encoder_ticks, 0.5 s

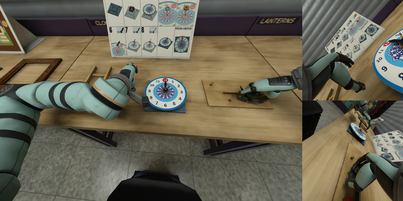R joints 94 105 -75 113 148 -64 -35, 501 -305 14, 0 -1 -100, 32 95 0, 3, tips 15 28 90, 16 49 91, 6 37 54. L joints 84 56 -54 139 70 -132 133, 546 112 46, 45 2 -89, -89 -3 -45, 60, tips 13 -3 104, 18 -75 105, 4 -75 105. Torso joints 81. Base. Camera 269 8 333, 54 9 -84, 10 -99 -4
3120,3238,1189,3331,3735,1324,1644,3,15,28,90,16,49,91,6,37,54,3005,2686,1439,3629,2845,541,3557,60,13,-3,104,18,-75,105,4,-75,105,81,0,0,2048

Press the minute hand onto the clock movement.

3128,3246,1197,3331,3746,1306,1654,0,15,30,89,16,46,90,6,37,54,3005,2686,1439,3629,2845,541,3557,60,13,-3,104,18,-76,105,4,-74,105,81,0,0,2048
